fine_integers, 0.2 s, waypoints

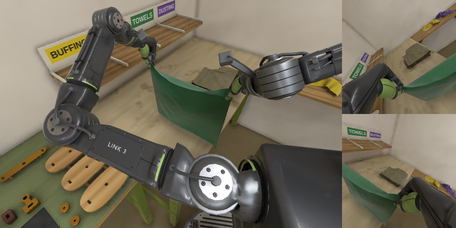R 337 153 319, 22 26 -94, 95 -28 14, 0, tips 15 39 126, 17 51 125, 6 45 63, -10 43 56, -22 42 51. L 483 430 322, 10 -11 -99, -87 47 -14, 0, tips 14 -38 125, 17 -49 125, 6 -45 63, -10 -43 56, -22 -42 51. Base. Camera -88 281 664, 68 9 -73, 13 -99 0
33695,15272,31893,-24004,-18438,-5093,0,1507,3910,12552,1675,5065,12538,620,4487,6271,-1040,4280,5587,-2185,4171,5133,48331,43026,32158,-15841,26659,-2318,0,1408,-3767,12533,1710,-4869,12479,638,-4476,6284,-1017,-4291,5613,-2182,-4175,5106,0,0,0

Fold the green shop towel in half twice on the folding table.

31766,16278,32589,-23988,-18419,-5055,0,1651,5473,12040,1878,3758,12060,621,4489,6262,-1063,4315,5565,-2141,4166,5130,46328,44065,32670,-15853,26703,-2274,0,1650,-5468,11974,1915,-3689,11946,638,-4453,6354,-1067,-4262,5555,-2137,-4161,5122,-1,2,-3
